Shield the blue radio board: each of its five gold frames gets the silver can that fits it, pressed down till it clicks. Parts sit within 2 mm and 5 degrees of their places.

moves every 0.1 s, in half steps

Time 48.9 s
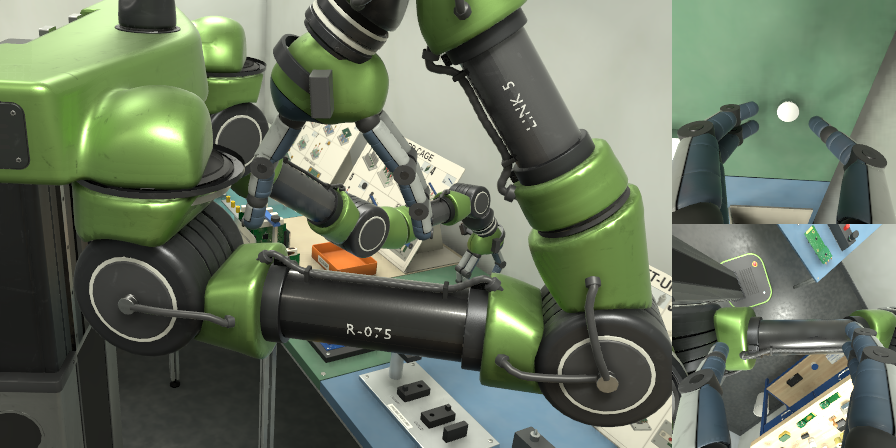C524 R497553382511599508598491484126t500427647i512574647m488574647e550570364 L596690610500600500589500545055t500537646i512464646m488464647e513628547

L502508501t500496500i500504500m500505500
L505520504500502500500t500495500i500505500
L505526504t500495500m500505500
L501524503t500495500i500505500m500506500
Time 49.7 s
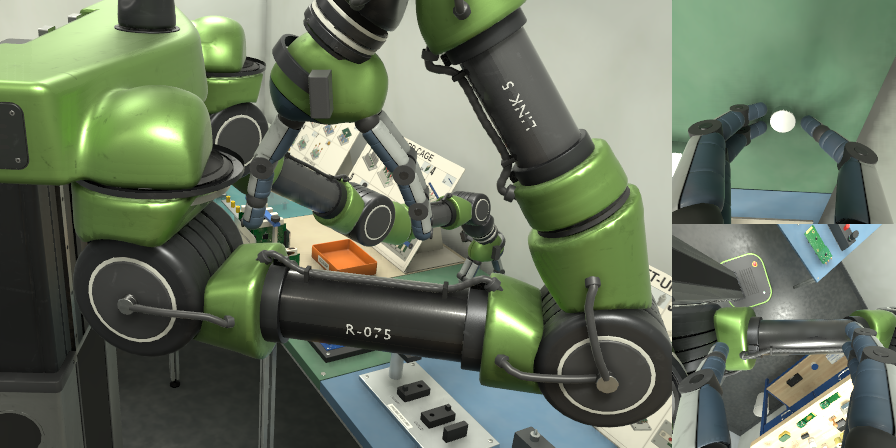C524 R497553382511599508598491484126t500427646i512574647m488574647e550570364 L597695611500600500590500544037t500528646i512473646m488474647e516623549

Li500505500m500506500
Lt500494500i500505500m500506500
Lt500494500i500505500m500506500
Lt500494500i500505500m500506500
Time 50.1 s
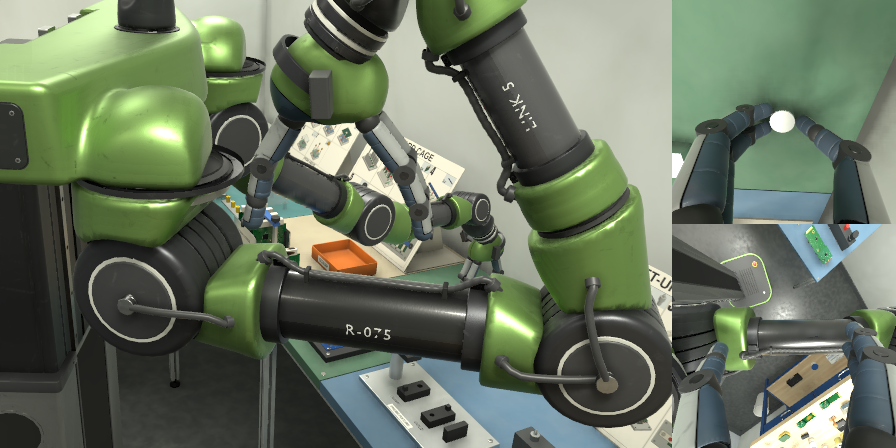C524 R497553382511599508598491484126t500427646i512574647m488574647e550571364 L597695611500600500590500544024t500521646i512480646m488480647e516623549

Lt500494500i500505500m500506500
Lt500499499i500505500m500503499
L495504496t500496498i500502499
Lt500492497i500504498m500506498
Lt500488496i500506497m500508497
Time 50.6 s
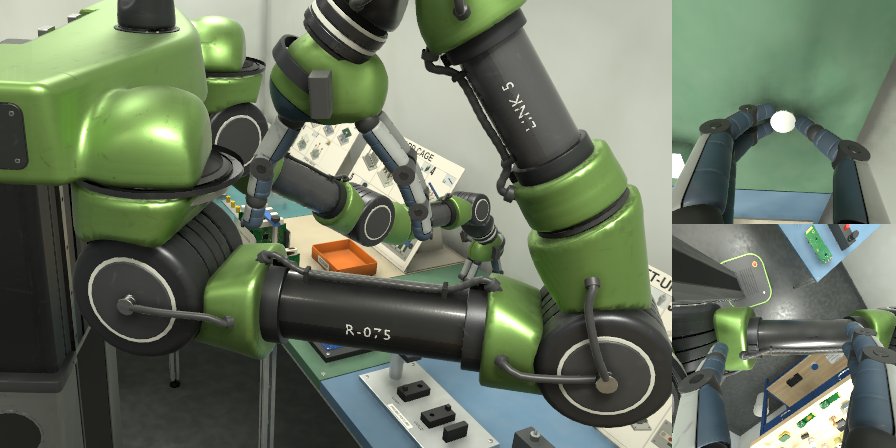C524 R497553382511599508598491484126t500427646i512574647m488574647e550571364 L597695611500600500590500544021t500520645i512482646m488482647e515623549

hold
L495492496
L494474495503500499500i500507498
L483456489511500496500
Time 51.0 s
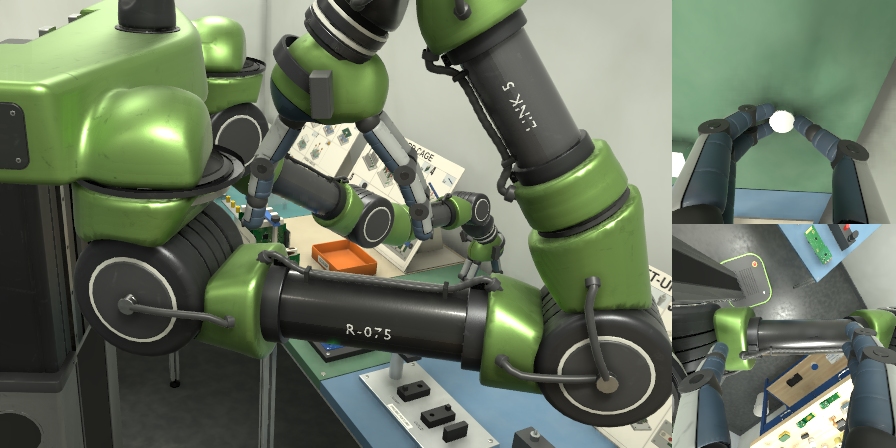C524 R497554382511599508598491484126t500427646i512574647m488574647e550571364 L597694611500600500590500544019t500518645i512482646m488482646e515624548

L463446480517500493500
L446444469521500493500
L424450459527500491500
L405460449529500492500
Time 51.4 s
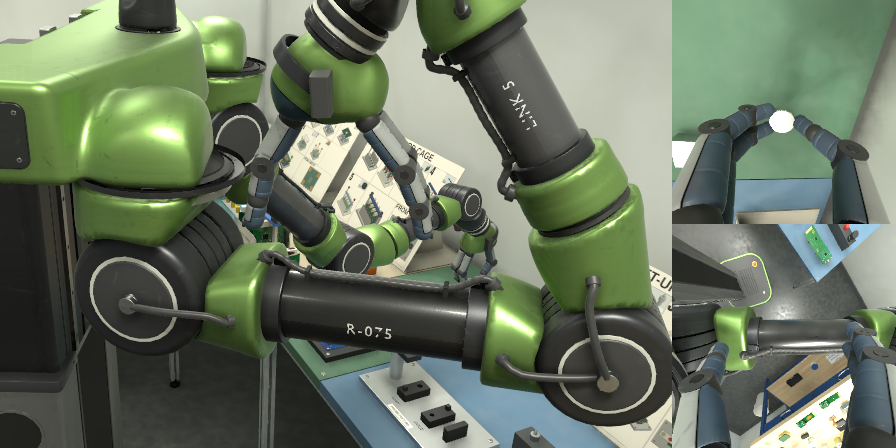C524 R497553382511599508598491484126t500427647i512574647m488574647e550570364 L590686608504599512590491543019t500518645i512482646m488482646e504641539

L389472440529498492500
L382476436528498493500
L381482433522498495500
L381488433517500497500
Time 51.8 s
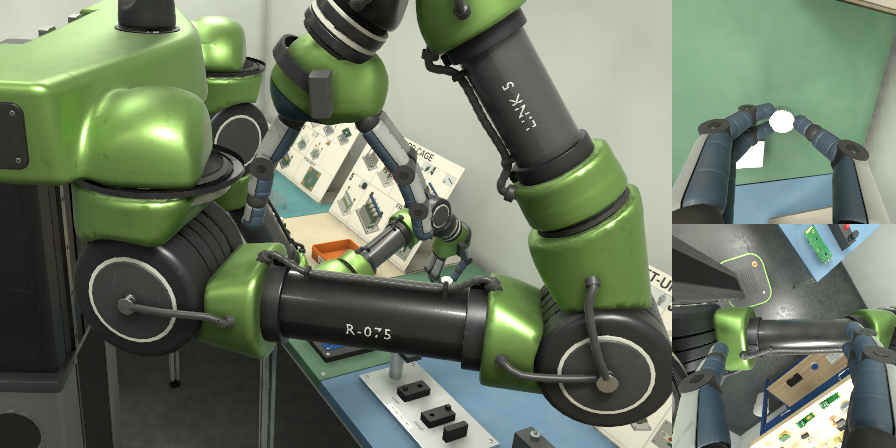C524 R497553382511599508598491484126t500427646i512574647m488574647e550570364 L572681598509596527589480542019t500518645i512482646m488482646e486657523

L378492434512500499500
L378492436508500502500
L379494439503498504500
L380498440497498505500
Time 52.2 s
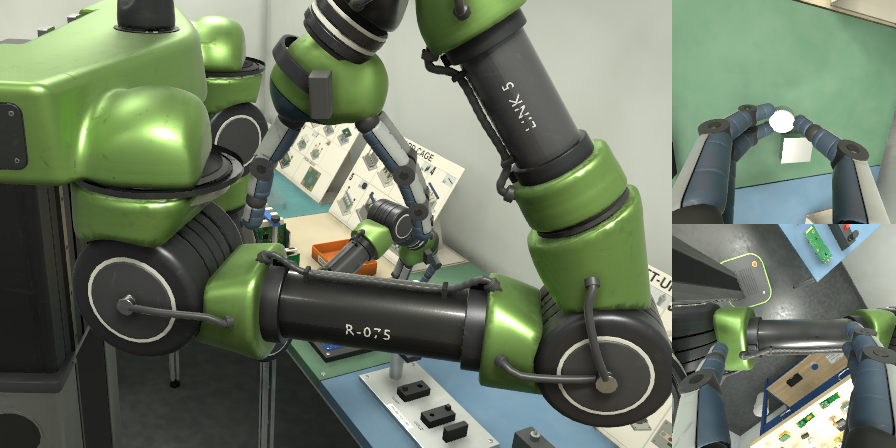C524 R497554382511599508598491484126t500427646i512574647m488574647e550571364 L552680587509594533589477540019t500518645i512482646m488482646e470664510

L379500442493498505500
L379502442488500507500
L379504443483500507500
L379504443479500507500
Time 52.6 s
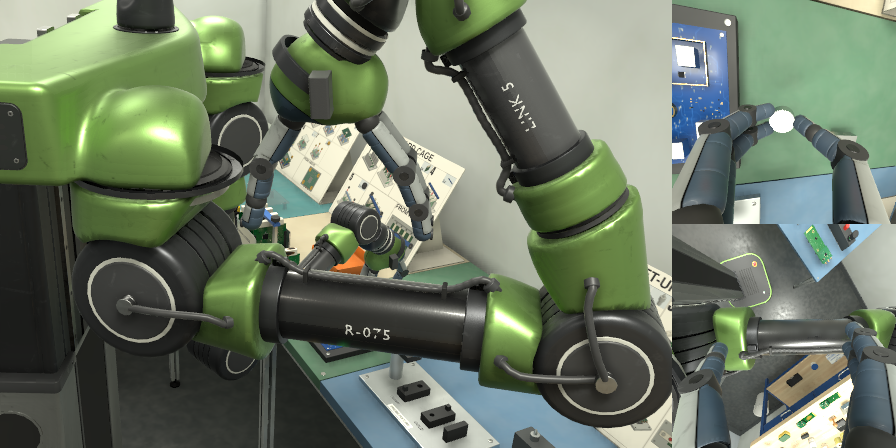C524 R497554382511599508598491484126t500426646i512574647m488574647e550571364 L532680578506596528589482542019t500518645i512482646m488482646e457666499

L379508443476500508500
L379512442471498508500
L390516447470498508500
L405520454470500508500
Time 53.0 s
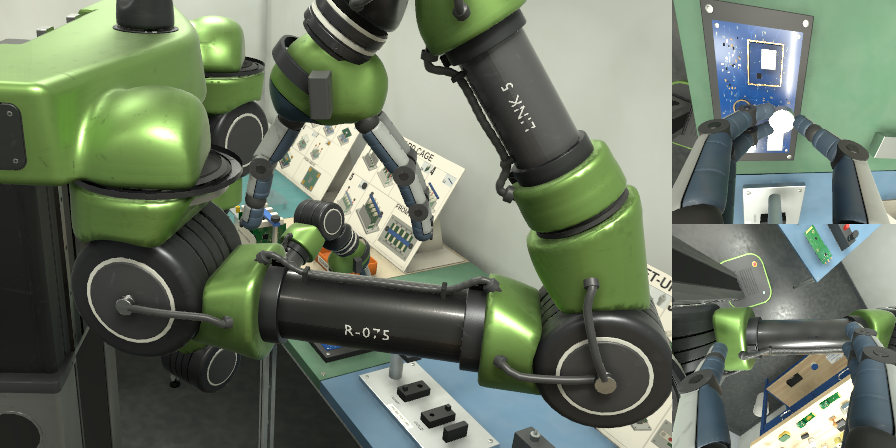C524 R497554382511599508598491484126t500426646i512574647m488574647e550571364 L513682568503599514589492544019t500518645i512481646m488482646e449665490

L430526466475500506500
L453532477480500504500
L475528488488500503500
L487522494
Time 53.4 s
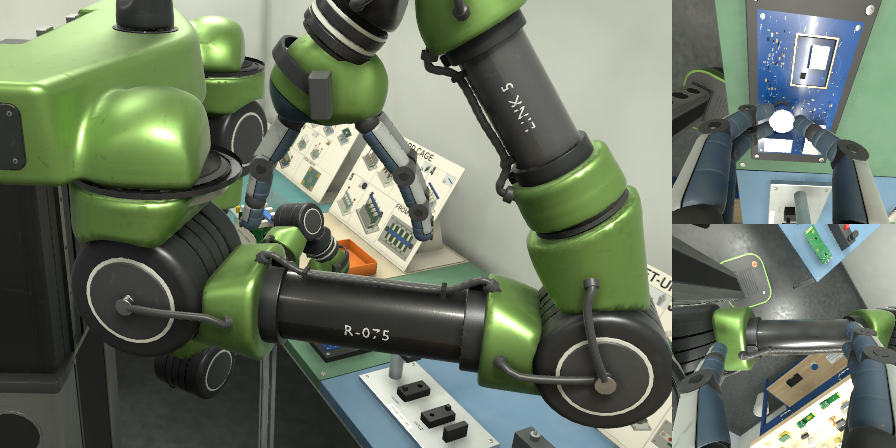C524 R497554382511599508598491484126t500426646i512574647m488574647e550571364 L503687563500600502589499545019t500518645i512481646m488482646e448665485

L496512500
L497506501
hold
hold
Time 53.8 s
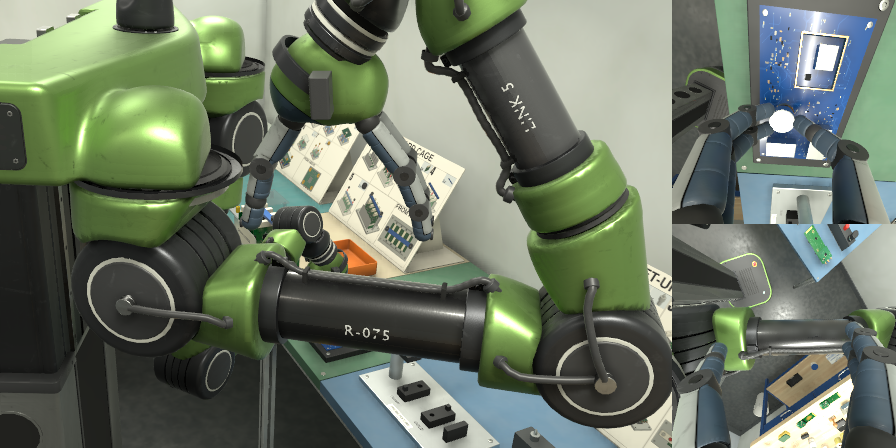C524 R497554382511599508598491484126t500426646i512574647m488574647e550571364 L503689563500600500589500545019t500518645i512481646m488482646e448665485

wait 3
L499502502
hold
hold
Lt500492497i500508497
hold
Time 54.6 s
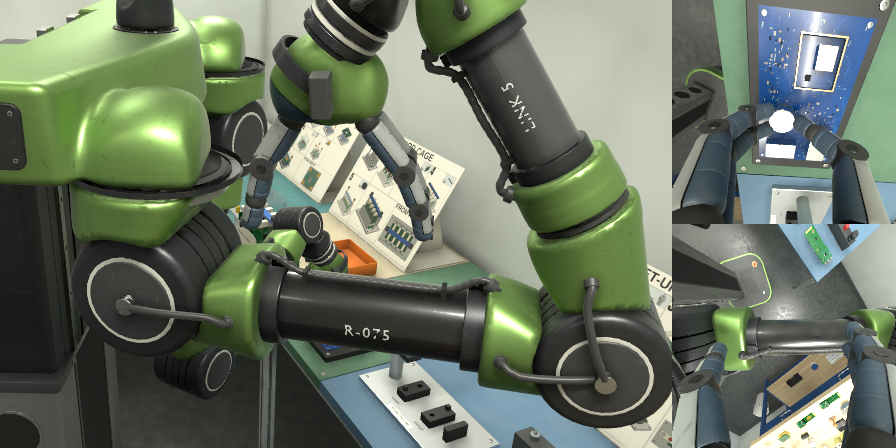C524 R497554382511599508598491484126t500426646i512574647m488574647e550571364 L503689563500600500589500545019t500518645i512481646m488482646e448665485

hold
L500502500
L502506501
L504508502
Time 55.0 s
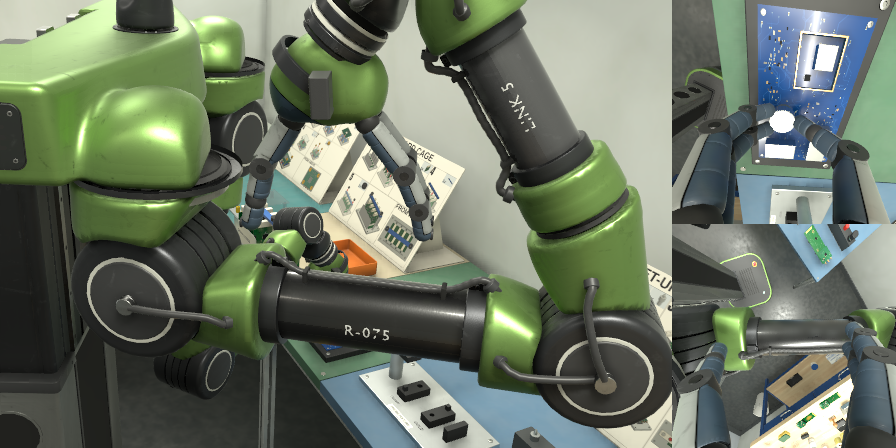C524 R497554382511599508598491484126t500426646i512574647m488574647e550571364 L503689563500600500589500545019t500518645i512482646m488482646e448665485

L501508503
L499506502
hold
hold
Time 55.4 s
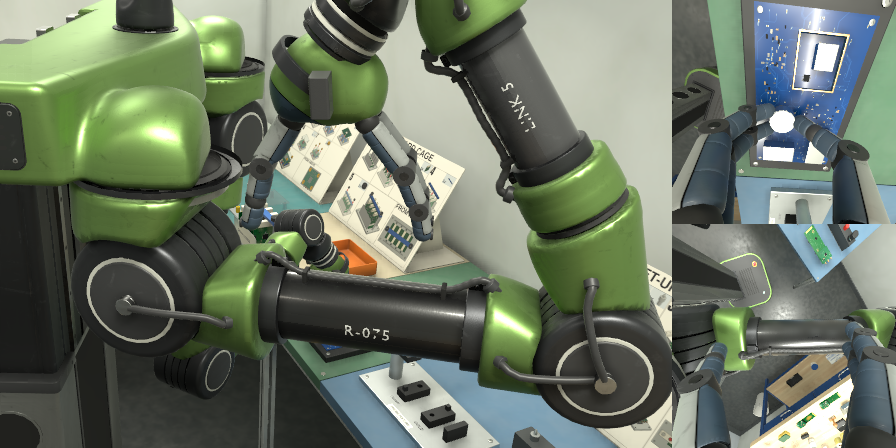C524 R497554382511599508598491484126t500426646i512574647m488574647e550571364 L504690563500600500589500545019t500519645i512482646m488482646e448665485

hold
Lt500495499i500504499m500504499
L500500500t500499500i500500501m500500501
Lt500502500i500498500m500498500
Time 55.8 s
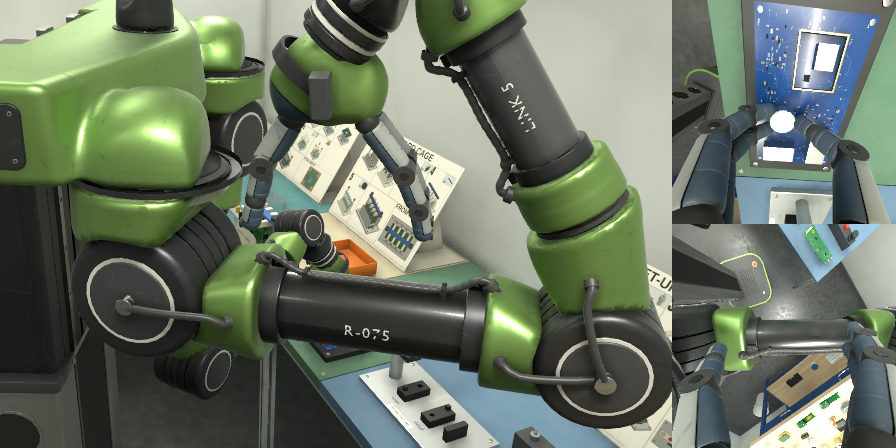C524 R497554382511599508598491484126t500426646i512574647m488574647e550571364 L504690563500600500589500545020t500519645i512482646m488482646e448665485

L497496501t500503500i500497500m500497500
L497486501t500504499i500496499m500496499
L494474499499500502500t500505500i500495500m500494500
L478474490497500505500
